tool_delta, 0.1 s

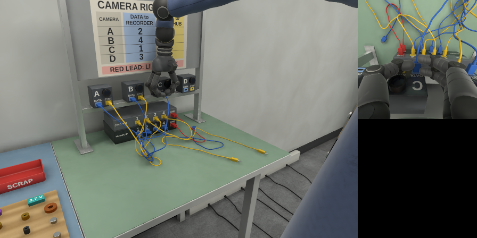R -66 300 1011, -4 100 3, -84 -2 -55, 7, tips 0 -18 159, 15 9 161, -15 15 160. Base. Camera 1296, 1 38 93, 100 -2 0

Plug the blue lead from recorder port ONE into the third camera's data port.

R501500501500500500493t500506496i500499496m500496497
